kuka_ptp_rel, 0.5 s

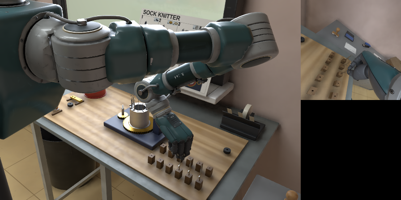R joints 94 44 -134 121 -105 96 9, 341 -264 101, -3 -9 -100, -30 -95 10, 0, tips 15 42 124, 16 54 125, 6 44 72, -10 40 64, -21 39 58. Torso joints 809. Base. Camera -275 -455 636, 79 38 -48, 45 -89 4

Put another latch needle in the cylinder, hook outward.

PTP_REL {A1 6.58, A2 2.96, A3 2.52, A4 4.55, A5 5.22, A6 4.84, A7 -1.47}
SET_middle({middle_x 0.0, middle_y 0.1, middle_z -4.5})
SET_ring({ring_x -0.4, ring_y -0.1, ring_z -4.5})
SET_little({little_x 0.2, little_y 0.9, little_z -2.5})
